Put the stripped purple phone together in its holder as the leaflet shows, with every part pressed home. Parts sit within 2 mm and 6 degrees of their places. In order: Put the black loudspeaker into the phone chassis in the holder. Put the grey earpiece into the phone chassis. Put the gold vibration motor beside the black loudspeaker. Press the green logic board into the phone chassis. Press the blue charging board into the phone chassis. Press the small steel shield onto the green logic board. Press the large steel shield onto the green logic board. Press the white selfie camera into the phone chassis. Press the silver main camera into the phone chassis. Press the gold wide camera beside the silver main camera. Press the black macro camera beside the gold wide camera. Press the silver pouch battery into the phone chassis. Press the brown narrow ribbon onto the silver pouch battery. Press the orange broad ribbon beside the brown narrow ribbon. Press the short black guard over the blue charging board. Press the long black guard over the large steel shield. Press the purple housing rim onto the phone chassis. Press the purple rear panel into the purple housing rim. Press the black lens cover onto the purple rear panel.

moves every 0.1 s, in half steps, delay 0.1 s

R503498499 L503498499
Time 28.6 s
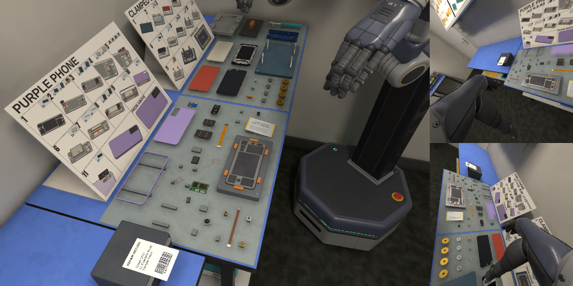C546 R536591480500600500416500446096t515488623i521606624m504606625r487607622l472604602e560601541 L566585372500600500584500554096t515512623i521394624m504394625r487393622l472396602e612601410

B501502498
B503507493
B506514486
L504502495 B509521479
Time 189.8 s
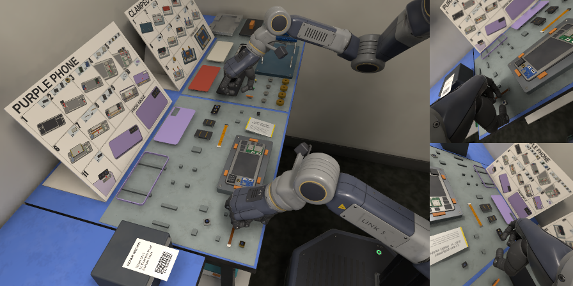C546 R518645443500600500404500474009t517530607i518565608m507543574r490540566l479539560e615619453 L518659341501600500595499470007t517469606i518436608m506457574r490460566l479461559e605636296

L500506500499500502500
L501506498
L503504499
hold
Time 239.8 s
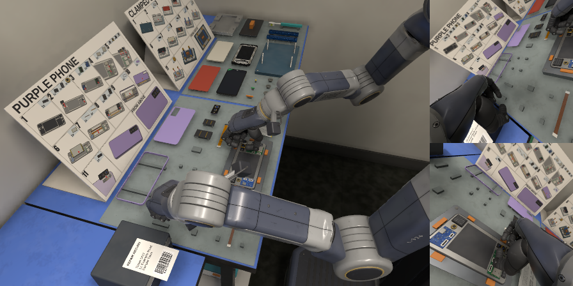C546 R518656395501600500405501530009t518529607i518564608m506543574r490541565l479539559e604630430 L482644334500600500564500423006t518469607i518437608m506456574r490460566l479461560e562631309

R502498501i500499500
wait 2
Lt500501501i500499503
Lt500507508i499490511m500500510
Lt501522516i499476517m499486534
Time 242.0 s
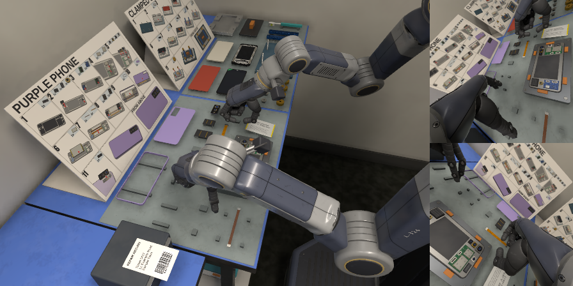C546 R517646412500600500401500513008t518531607i518564608m506543574r490540566l479539560e607628437 L494643354500600500547500412096t515512623i524396625m506394625r490460566l479461560e565632312

R500496575500478500500i500500499e519486535 L541498562500522500500t500497501i500501500m500503500
R500498575500480500500 L542498565500522500500m500502500
R498496574500480500500t500499500 L544496565500522500500t500497501i500503501m500503500
R499496572500478500500 L546498566500524500500t500495501i500503501r500500499l500500499
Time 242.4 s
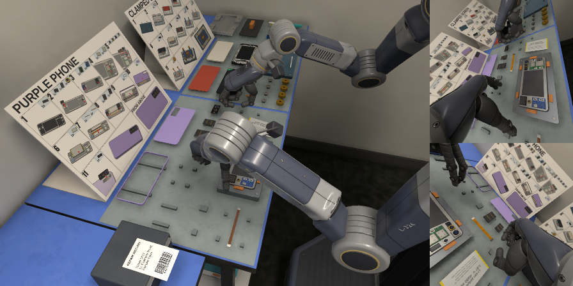C546 R517645429500600500400500497008t518530607i518564608m506543574r490540566l479539560e612626443 L502643368500600499531500405096t515509624i524397625m506397625r490460566l479461560e566632314

R500498568500480500500i500501500 L546502566500526500500t500497500i500503500m500503500l501500500
R501498562499482502500 L548502567501526503500t500497501i500502500
R501498556501482503500e502476530 L550502567501528503500t500495501i500503500m500503500r500499498l500499498
R501498549502484501500 L552502566501528503500t500499500i500499500m500501500r500500501l499500500
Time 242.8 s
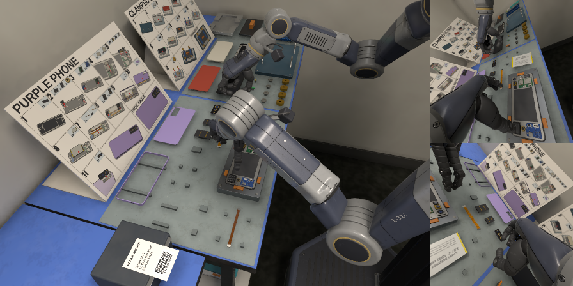C546 R516645444500600499402500482009t518530607i518565608m506543574r490540566l479539560e613622450 L513643384499600499512499401090t515505625i524400626m506400625r490460566l479461560e565632317

R500498540500488500500 L553502564502528505500t500496500i500502500m500502500r500500499l500500499
R501498522500492500500 L549502563502528505500t500501499i500502500m500503500r500500501l500500501
R500498504 L545502562502526505500i500501500m500502500
L542502558502524505500t500495500i500503500m500504500r500500498l500500499
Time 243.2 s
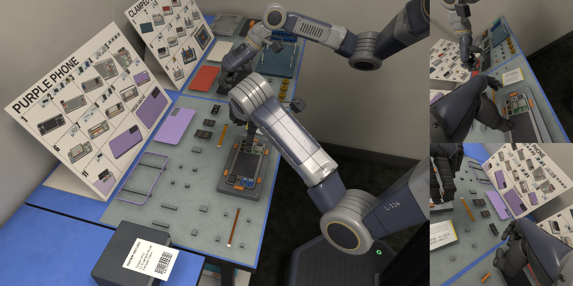C546 R516645451500600500404500474010t518530607i518565608m506543574r490540566l479539560e613618454 L523644399495600500490500400084t515502625i524403626m506402625r490460565l479461559e564630322

L537504554502522505500t500496500i500504500m500505500r500500501l500500501
L534506551500518504500r500500501
L529508547502516505500i500499500m500501500l500500501
L526518539502514505500t500495500i500502500m500503500r500500498l501500498
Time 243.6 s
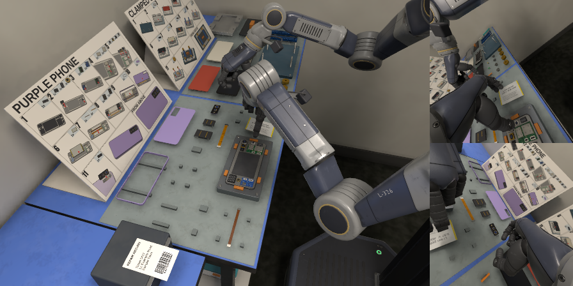C546 R516645451500600500404500474010t518530607i518565608m506543574r490540566l479539560e613618454 L531645411492600502475499403076t515498625i523407626m506407625r490460566l478461560e562628327

L522526534502510505500t499500500i500500499m500501500r500501500l501500500
L517532528502508505500t500496500i500503500m500503500r500500499l500500499
L513532524502506505500t500501500i500499500m500501500r500500501l500500501
L508520514t500501500i500501500m501500500
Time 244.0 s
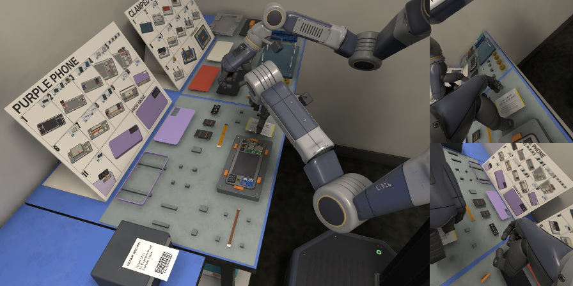C546 R516645451500600500404500474010t518530607i518565608m506543574r490540566l479539560e613618454 L535652419488599503467499406072t515496625i523408625m506409625r490460565l479461559e562627330

Lm500499500
L503500497502500501500
hold
hold
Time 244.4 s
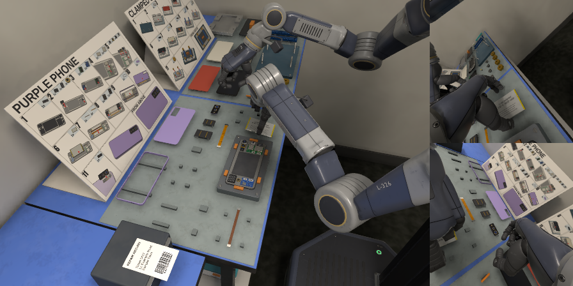C546 R516645451500600500404500474010t518530607i518565608m506543574r490540566l479539560e613618454 L536654420487599504466500406073t515497625i523408625m506409625r490460566l479461559e563627330

hold
hold
R501500496
hold
R501498496 L501498498
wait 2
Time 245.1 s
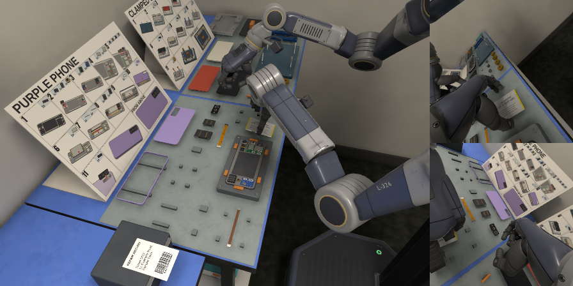C546 R516645451500600500404500474010t518530607i518565608m506543574r490540566l479539560e613618454 L536653420487599504466500406073t515497625i523408625m506409625r490460566l479461559e563627330

R501498498 L499500497
L499504497
L499506497
L499506497
L496506499
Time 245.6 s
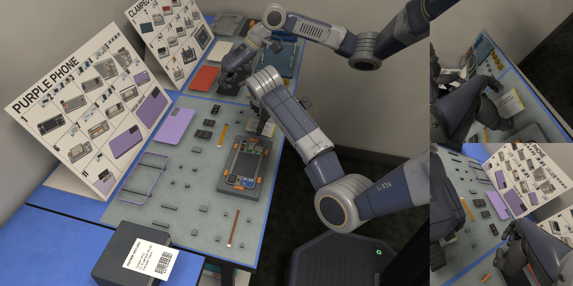C546 R516645451500600500404500474010t518530607i518565608m506543574r490540566l479539560e613618454 L535654420487599504466500406073t515497625i523408625m506409625r490460566l479461559e563627330

L496506499502500501500
L496506499
L499508497503500499500
L499506497
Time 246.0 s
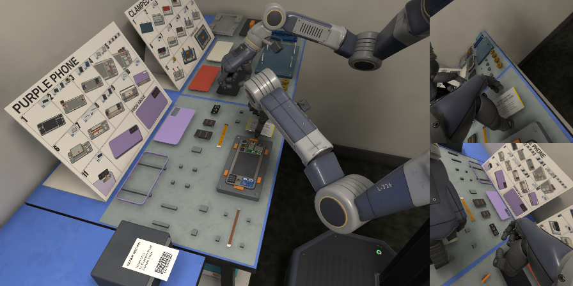C546 R516645451500600500404500474010t518530607i518565608m506543574r490540566l479539560e613618454 L534656421487599505466501406073t515497625i523408625m506409625r490460566l479461559e563627330

L497506497
hold
hold
hold
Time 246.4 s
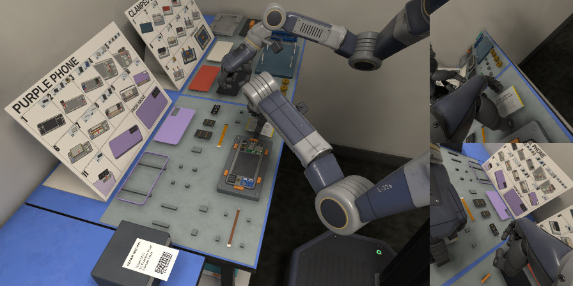C546 R516645451500600500404500474010t518530607i518565608m506543574r490540566l479539560e613618454 L534657421488599506467501406073t515497625i523408625m506409625r490460566l479461559e563628329

L503500499
Lt500498499i500505500m500504500
L503500497m500505500
Lt500497500i500506500m500505500
Lt500494500i500505500m500505500
Li500505500m500505500
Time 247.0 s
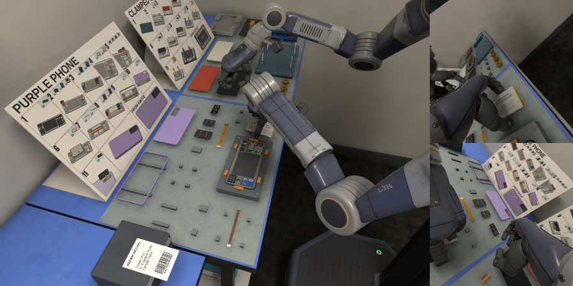C546 R516645451500600500404500474010t518530607i518565608m506543574r490540566l479539560e613618454 L534658421488599506466501406066t515495624i523413625m506413625r490460566l479461559e563628329

Li500505500m500505500
Lt500495500i500505500m500505500
Li500505500m500505500
Lt500499500i500501500m500501500
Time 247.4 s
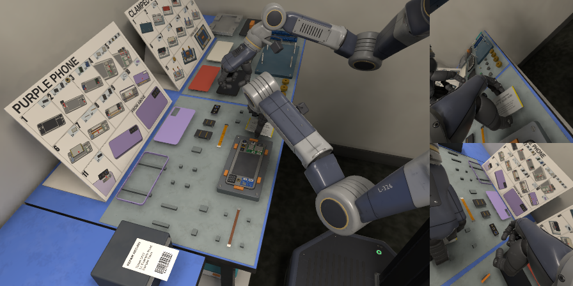C546 R516645451500600500404500474010t518530607i518565608m506543574r490540566l479539560e613618454 L534658421488599506466501406055t515490624i523419625m506419625r490460566l479461559e563628329

Lt500493500i500502500m500502499r500500499l500500499
Lt501487499i500505500m500504499r500500497l500500497
Lt501484499i500507500m500506499
Lm500507499r500500497
Lt501485499i499509499m500508499r500500497l501499498
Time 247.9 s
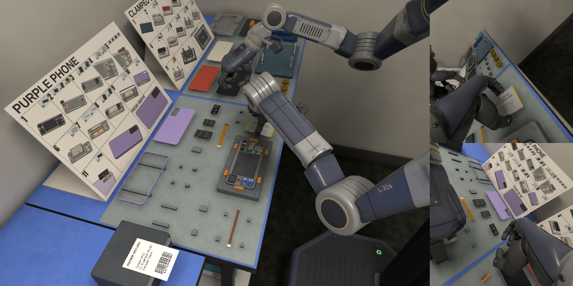C546 R516645451500600500404500474010t518530607i518565608m506543574r490540566l479539560e613618454 L534658420488599506466501406053t515488624i524420626m506419625r490460563l479461557e563628329

Ll501499498
Lt501485498r500500497l501499498
L501500498t501484498i499508499l500500498
Lr500499497l500500498
L501494498
